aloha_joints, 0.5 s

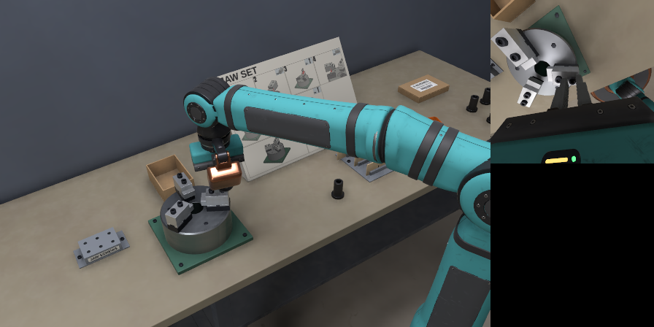R joints -8 -9 105 0 84 -138, 560 73 150, 0 0 -100, -56 -83 0, 16. Camera -68 611 858, 56 -55 -62, -74 -67 -7
[-0.146, -0.157, 1.827, -0.004, 1.469, -2.402, 0.14]

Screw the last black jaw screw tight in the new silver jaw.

[-0.147, -0.158, 1.830, -0.003, 1.466, -2.874, 0.00]
